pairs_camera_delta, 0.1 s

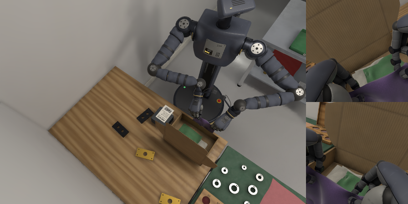R 302 103 1334, 28 75 60, -56 63 -54, 0, tips 17 38 123, 17 53 124, 7 45 64, -10 43 57, -22 42 51. L 376 156 1304, -25 45 86, 67 -56 49, 0, tips 15 -39 123, 17 -54 124, 7 -45 63, -10 -43 56, -22 -42 51. Base. Camera 1386, -5 -44 -89

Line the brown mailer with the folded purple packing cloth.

R: position x=-14 y=+21 z=-1 rotation rx=+0.0 ry=+0.0 rz=+0.0 thumb thumb_x=-1 thumb_y=+5 thumb_z=-1 index index_x=+0 index_y=-4 index_z=-1 middle middle_x=+0 middle_y=+0 middle_z=+0 ring ring_x=+0 ring_y=+0 ring_z=+0 little little_x=+0 little_y=+0 little_z=+0 | L: position x=-15 y=+20 z=+0 rotation rx=-0.1 ry=+0.0 rz=-0.1 thumb thumb_x=+2 thumb_y=-11 thumb_z=-4 index index_x=+2 index_y=+12 index_z=-5 middle middle_x=+0 middle_y=+0 middle_z=+0 ring ring_x=+0 ring_y=+0 ring_z=+0 little little_x=+0 little_y=+0 little_z=+0 | base forward=+0 left=+0 turn_left=+0.0
